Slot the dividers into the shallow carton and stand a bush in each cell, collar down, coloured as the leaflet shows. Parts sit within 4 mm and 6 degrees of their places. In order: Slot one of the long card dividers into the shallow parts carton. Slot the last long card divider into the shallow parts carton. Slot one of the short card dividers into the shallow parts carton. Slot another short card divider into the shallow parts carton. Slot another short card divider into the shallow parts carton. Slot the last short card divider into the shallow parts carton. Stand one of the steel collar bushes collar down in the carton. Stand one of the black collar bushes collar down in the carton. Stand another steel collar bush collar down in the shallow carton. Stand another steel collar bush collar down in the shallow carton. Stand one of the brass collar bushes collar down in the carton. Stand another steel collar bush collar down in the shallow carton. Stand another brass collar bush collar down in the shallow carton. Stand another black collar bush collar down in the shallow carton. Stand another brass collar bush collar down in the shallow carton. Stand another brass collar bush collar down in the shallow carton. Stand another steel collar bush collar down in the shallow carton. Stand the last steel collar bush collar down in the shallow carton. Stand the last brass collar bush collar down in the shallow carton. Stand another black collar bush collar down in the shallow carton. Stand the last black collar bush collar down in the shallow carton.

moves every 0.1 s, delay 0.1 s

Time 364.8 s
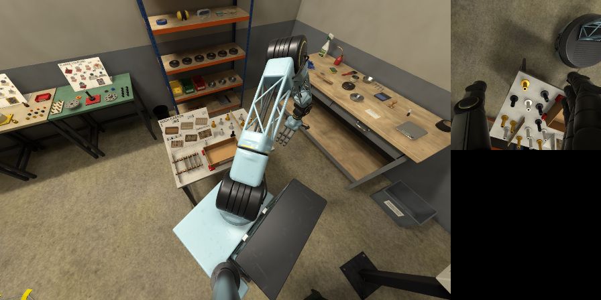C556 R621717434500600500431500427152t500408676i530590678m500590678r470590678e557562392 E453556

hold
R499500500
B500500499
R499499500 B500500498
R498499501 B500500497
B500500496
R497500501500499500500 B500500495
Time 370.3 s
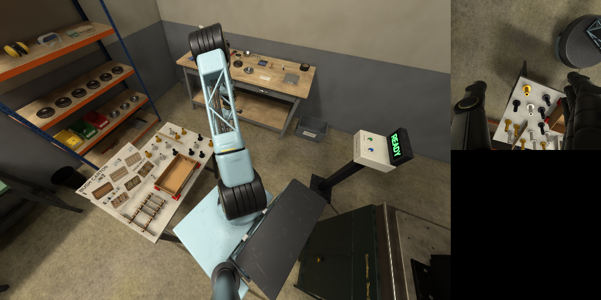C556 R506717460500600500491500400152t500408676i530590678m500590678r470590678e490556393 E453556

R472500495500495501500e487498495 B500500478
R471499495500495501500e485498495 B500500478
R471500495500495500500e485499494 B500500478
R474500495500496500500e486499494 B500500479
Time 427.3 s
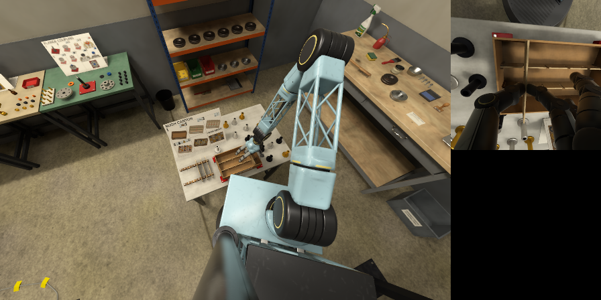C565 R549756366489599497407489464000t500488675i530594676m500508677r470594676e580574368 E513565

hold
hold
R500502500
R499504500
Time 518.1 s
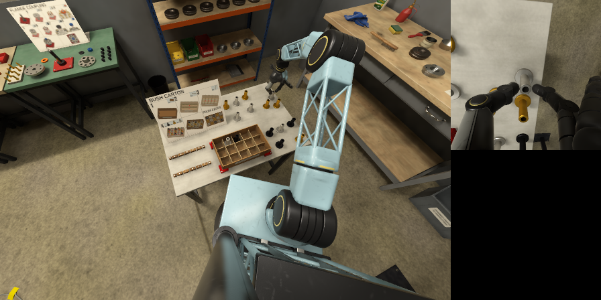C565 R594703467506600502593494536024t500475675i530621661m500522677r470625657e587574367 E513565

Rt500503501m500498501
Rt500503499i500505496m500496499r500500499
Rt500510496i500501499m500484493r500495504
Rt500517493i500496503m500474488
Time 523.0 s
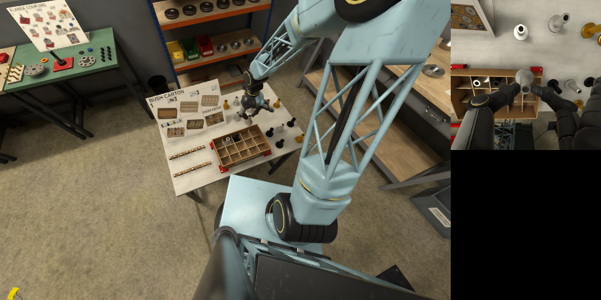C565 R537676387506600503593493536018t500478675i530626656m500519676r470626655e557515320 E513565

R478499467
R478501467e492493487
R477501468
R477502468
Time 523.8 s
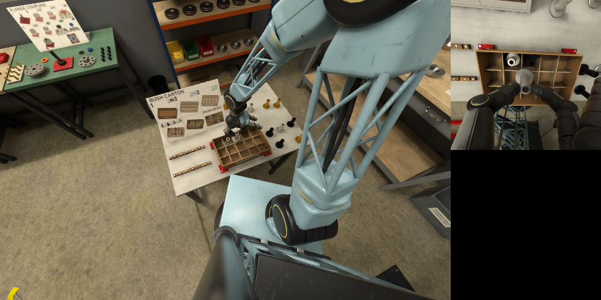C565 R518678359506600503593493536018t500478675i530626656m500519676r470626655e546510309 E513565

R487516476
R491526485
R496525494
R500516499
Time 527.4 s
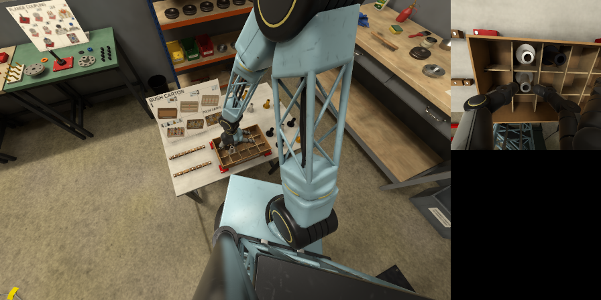C565 R513697353506600503593493536028t500473675i530626656m500524677r470626655e534518319 E513565

R511479524505510502500
R515484533507511502500
R517490539507511502500
R517493541507511501500
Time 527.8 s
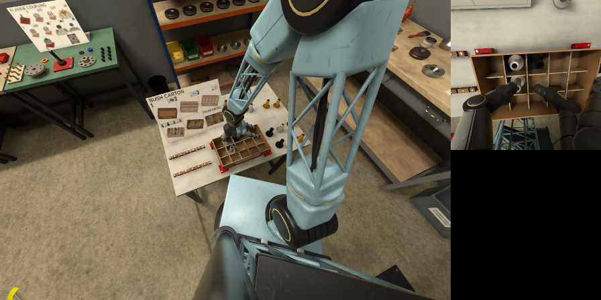C565 R519688364504599511597494522032t500471675i530625657m500526678r470625656e539514315 E513565

R518496540506510501500
R518498539506509501500
R519499539506508500500
R517498540506508500500
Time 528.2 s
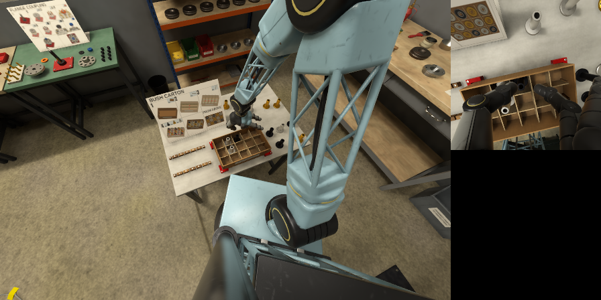C565 R527687381504598518600495507032t500471675i530625657m500526678r470625656e539516319 E513565

R516497542506508500500e499508512
R517497544506508500500e499509513
R518499543506508499500e496510514
R519501541506508499500
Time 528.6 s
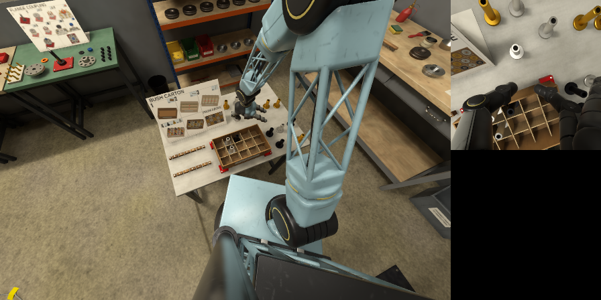C565 R534686400507597525600495494032t500471675i530625657m500526678r470625656e540520325 E513565

R518502541507508499500
R518504542507509499500
R517504542507509499500
R518504541507510498500
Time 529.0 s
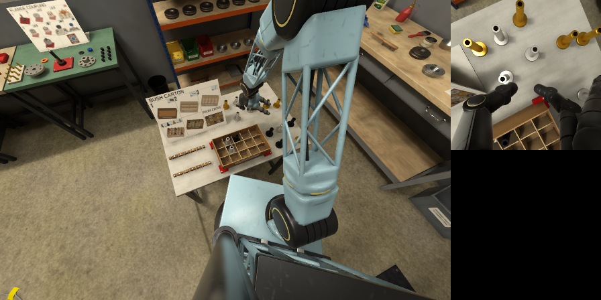C565 R542687418511594532598494481032t500471675i530625657m500526678r470625656e537527333 E513565

R517505538508511498500
R514507535509512497500
R510508526508511497500
R505508515505507498500
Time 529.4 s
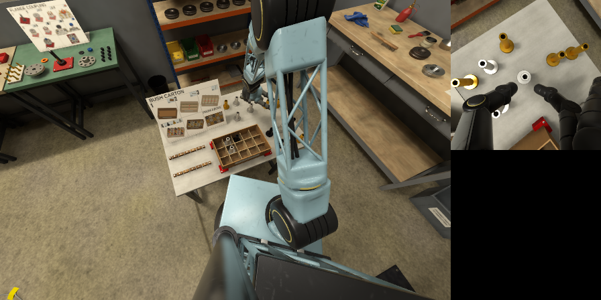C565 R550690434520590539593494465032t500471675i530625657m500526678r470625656e525536339 E513565

R502506507503503499500
R501505502502502499500
R500503501
hold
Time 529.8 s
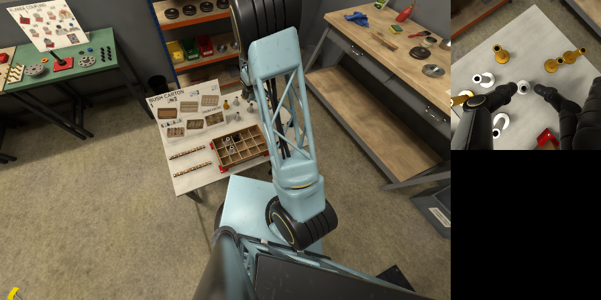C565 R551692437523588541591495460032t500471675i530625657m500526678r470625656e520539340 E513565

hold
hold
R500501499t500498501m500502501
R499506499t500496501m500504501
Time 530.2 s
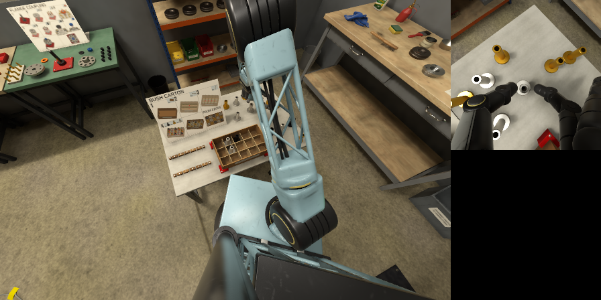C565 R551693437523588541591495460032t500471675i530625657m500527678r470625656e519539340 E513565

R499513499
R499520498t500497500
R499523498m500501500
R499519498
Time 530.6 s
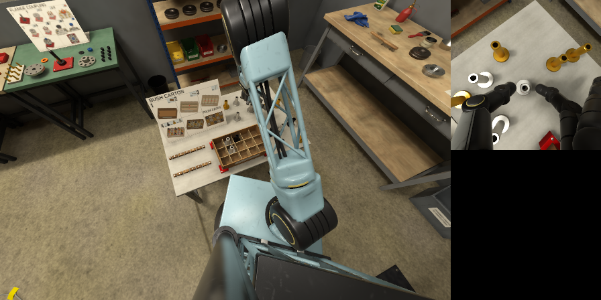C565 R550699436524588541591494460039t500468676i530625657m500530678r470625656e516545343 E513565

R499512499
R500506499
hold
hold
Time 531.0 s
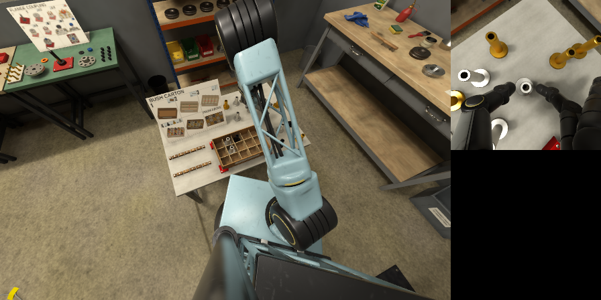C565 R550704436523588541591494460040t500467676i530625657m500530678r470625656e514547345 E513565

hold
Rt500504500m500496500
R501500501t500507500m500492500
Rt500510500m500494500
Rt500505500m500494500
Rt500505500m500495500
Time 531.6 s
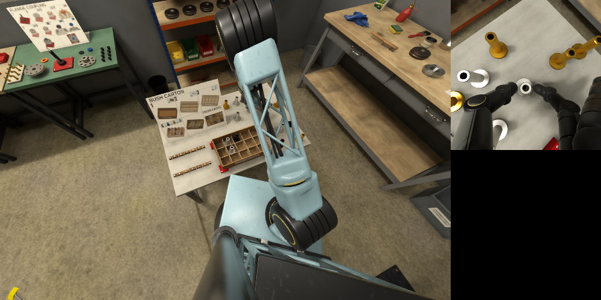C565 R550704436523588541591494460027t500474676i530625657m500524678r470625656e515548345 E513565

Rt500502499m500495498r500499501
Rt500509497i500497503m500487495r500495504
Rt500514495i500493506m500480492r500493506
Rt500514495i500491507m500479492r500493506
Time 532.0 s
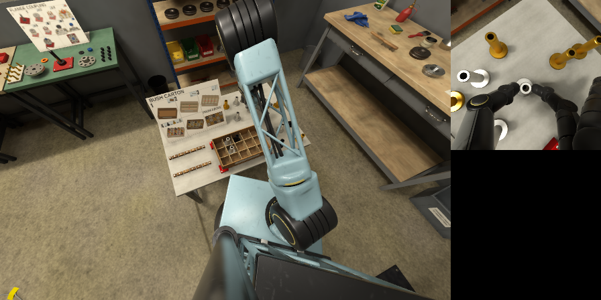C565 R550704436523588541591494460020t500477675i530624658m500520677r470622659e515548345 E513565

Rt500514495i500492506m500479492r500492506
Ri500492506m500480492r500492506
Rt500513495i500492505m500481492r500492506
Rt500512496i500492505m500482493r500492505
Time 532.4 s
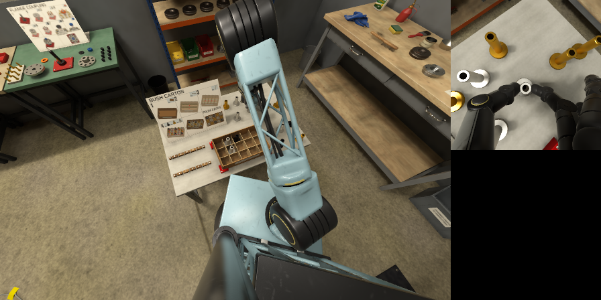C565 R550704436523588541591495460018t500477675i530614666m500519677r470613666e515548345 E513565

Ri500492505m500483494r500492505
Rt500511496i500492505r500492505
Ri500492505m500484494r500492505
Ri500492504r500493504
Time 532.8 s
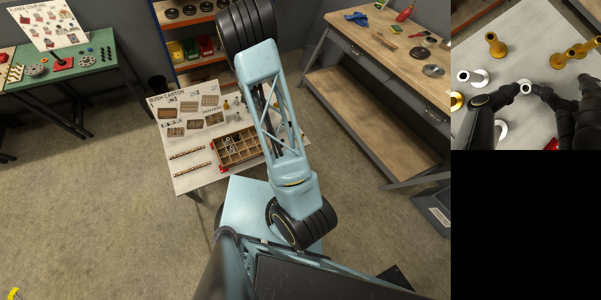C565 R550704436523588541591494460018t500477675i530604672m500519678r470604672e515548345 E513565

Rt500510496m500485494r500496502
hold
Ri500511494r500511494
hold
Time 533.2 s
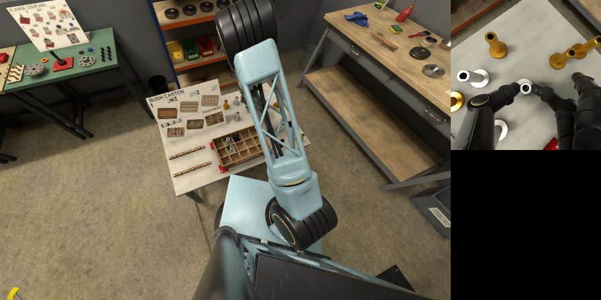C565 R550704436524588541591494460019t500477675i530599674m500519678r470601674e515548345 E513565

Ri500511493r500511493
Ri500511493r500507495
Ri500511492r500506495
Ri500511492r500509493
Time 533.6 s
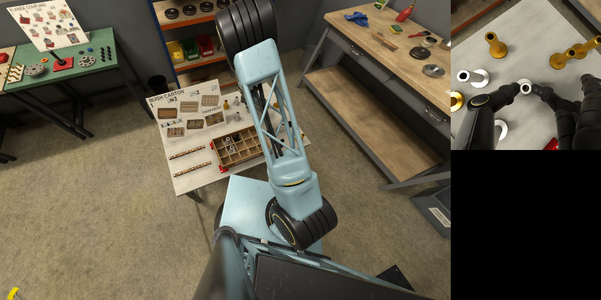C565 R550704436524588541591494460019t500477675i530614665m500519678r470613666e515548345 E513565

Ri500510492r500508493
hold
hold
hold
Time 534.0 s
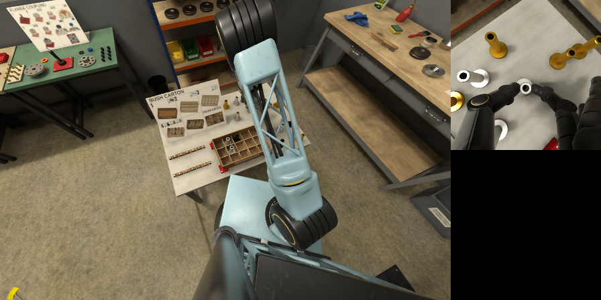C565 R550704436524588541591494460019t500477675i530624658m500519678r470621660e515548345 E513565

R500491499
R501481499
R501470499
R501464499e517474484
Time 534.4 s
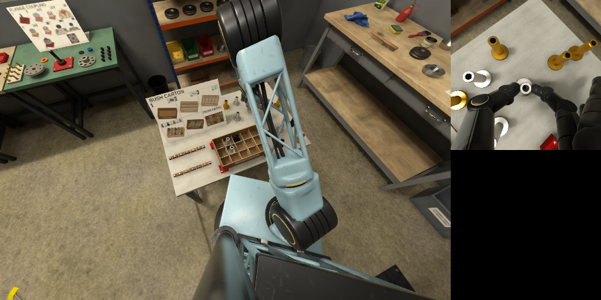C565 R550697436523588541591495460019t500477675i530624658m500519678r470621659e517542342 E513565

R500461498
R500461495
R500468485
R500476476
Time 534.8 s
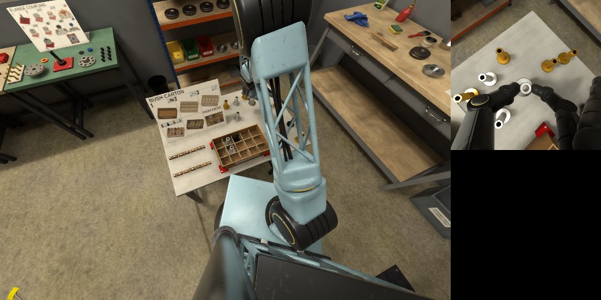C565 R550682433523588541591495460019t500477675i530624658m500519678r470621659e522531332 E513565

R500484468
R500489465
R499493462
R499494462
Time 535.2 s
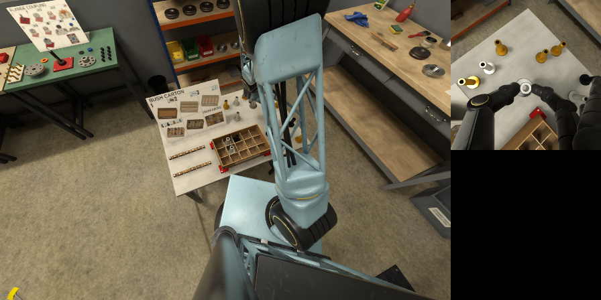C565 R550677418523588541591495460019t500477675i530624658m500519678r470621659e520523321 E513565

R499495462
R499497462
R500499462
R502500461
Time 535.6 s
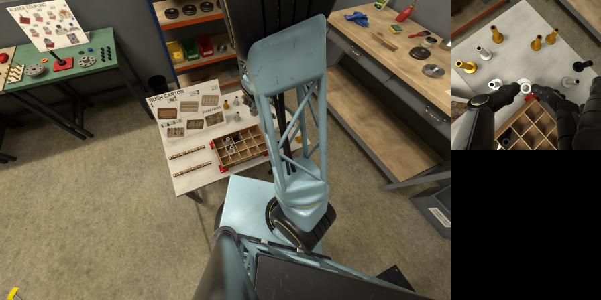C565 R550675402523588541591495460019t500477675i530624658m500519678r470621659e515519311 E513565

R502501462
R502503463
R501509464
R500515469
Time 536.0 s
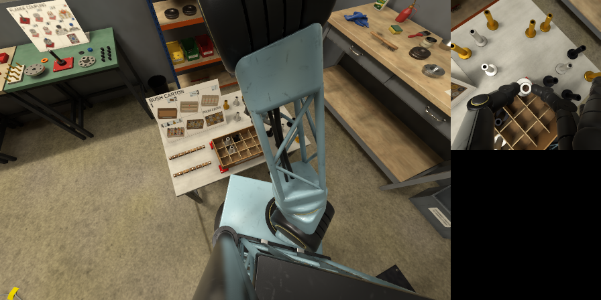C565 R550677386523588541591495460019t500477675i530624658m500519678r470621659e509518303 E513565

R501525482
R501532496
R502528501
R501516500
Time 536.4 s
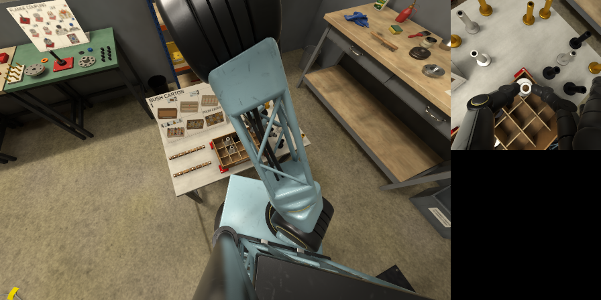C565 R551689381524588541591494460019t500477675i530624658m500519678r470621659e500526310 E513565

R500505498
hold
hold
R500499499
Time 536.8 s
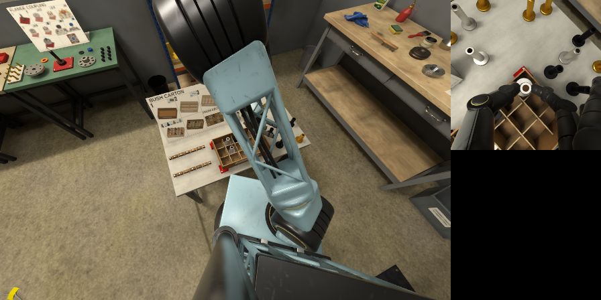C565 R551691381524588541591494460019t500477675i530624658m500519678r470621659e499527311 E513565

hold
hold
hold
R501501500
R501503501
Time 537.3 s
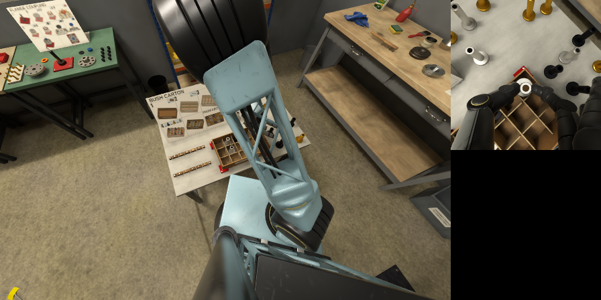C565 R551691381523588541591494460019t500477675i530624658m500519678r470621659e499528312 E513565

R500506501
R500509500
R500512499
R500513499
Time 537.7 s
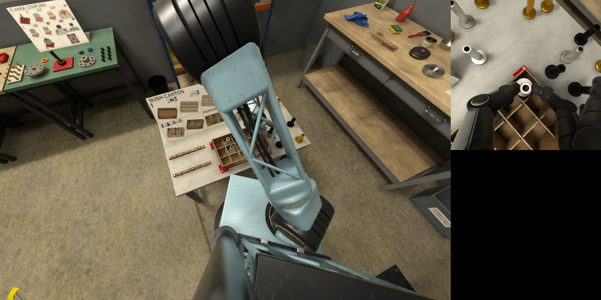C565 R551695382524588541591494460019t500477675i530624658m500519678r470621659e497531315 E513565

R500511499
R500508499
R500504500
R499502500
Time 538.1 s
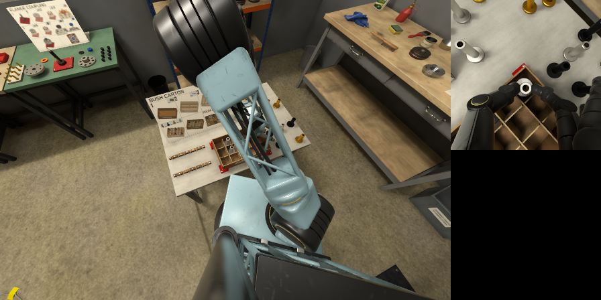C565 R551699381524588541591494459019t500477675i530624658m500519678r470621659e495535318 E513565

hold
hold
hold
R501500500
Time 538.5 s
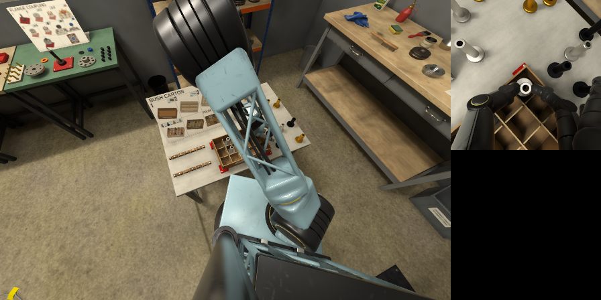C565 R550699381523588541591494460019t500477675i530624658m500519678r470621659e495535318 E513565

R501502500
R502505500
R501505501
R501504501
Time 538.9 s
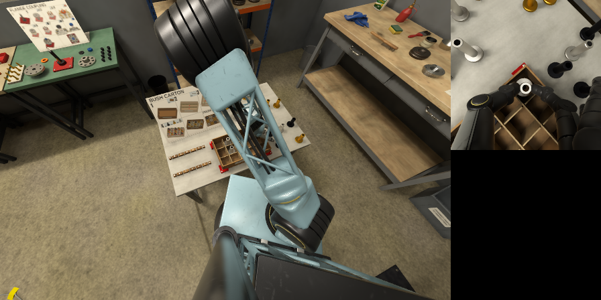C565 R551701382523588541591494460019t500477675i530624658m500519678r470621659e494537320 E513565

R500503500
R500502500
hold
hold
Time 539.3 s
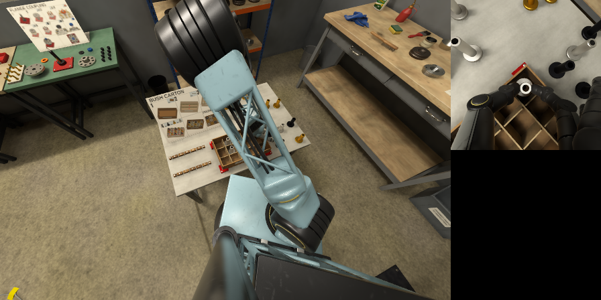C565 R551702382524588541591494460018t500477675i530624658m500519678r470621659e494538321 E513565

hold
R501500500t500505498i500501499m500492497r500502499
Rt500501500i500499500m500499500r500499500
R500500499t500499500i500499500m500501500r500499500
Ri500500501
Rt500499500m500501500
R501500500i500500501m500502500r500501500
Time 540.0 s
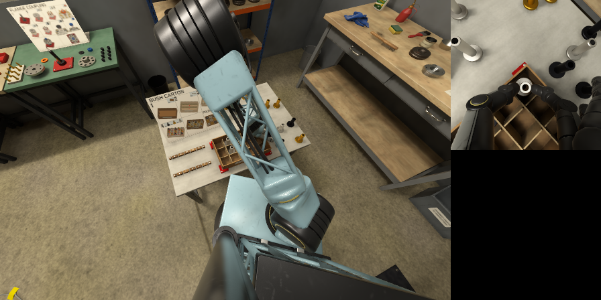C565 R551702382524588541591494460022t500475676i530624657m500520678r470621659e493538321 E513565

Ri500501500
Rt500500499
hold
Rt500500499m500503500
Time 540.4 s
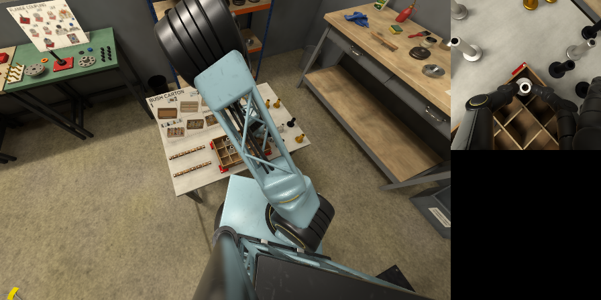C565 R551702382524588541591494459023t500475675i530623659m500520677r470622659e494538321 E513565

Rt500499500i500501499m500504500
R500500499t500498500m500505500
R499498498m500505500
R499494497t500499500m500505500
R499489497m500502500
R499482499m500500501r500502499
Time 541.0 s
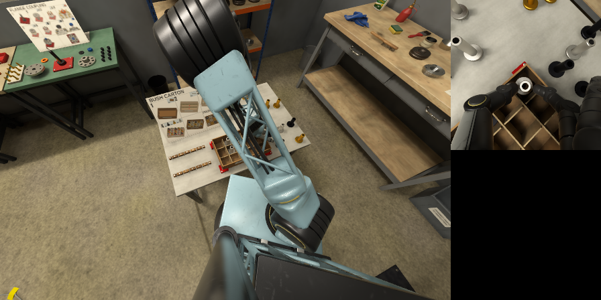C565 R550701381524588541591494459029t500473675i530622659m500526677r470622659e494536318 E513565

R500477501499499500500t500500501r500502498
R504480506498496501500i500503497r500502498
R509486512497494502500
R511491515495493502500
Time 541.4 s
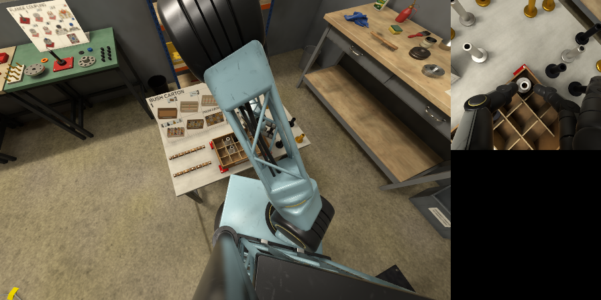C565 R551692382521589540593494463029t500473676i530622659m500525678r470623658e506526316 E513565

R511492514495494501500t500499500
R511494513496495501500
R510496513497495501500i500504496r500501500
R510497513497495501500
